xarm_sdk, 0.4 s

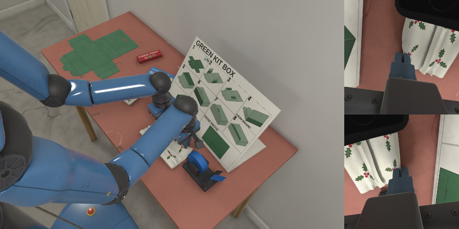R 512 -100 43, 6 0 -100, 100 2 6, 2. L 508 29 42, 5 0 -100, -100 -3 -5, 2. Camera 164 -470 919, 36 46 -81, 79 -61 0
right.set_servo_cartesian([511.6, -99.8, 42.8, 176.8, 0.0, 91.2])
right.set_gripper_position(19)
left.set_servo_cartesian([508.2, 28.8, 42.1, -177.1, 0.1, -88.5])
left.set_gripper_position(17)

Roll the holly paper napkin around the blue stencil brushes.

right.set_servo_cartesian([495.5, -100.7, 58.6, 170.1, -0.2, 91.2])
right.set_gripper_position(32)
left.set_servo_cartesian([492.3, 28.1, 58.9, -170.3, 0.0, -88.5])
left.set_gripper_position(31)
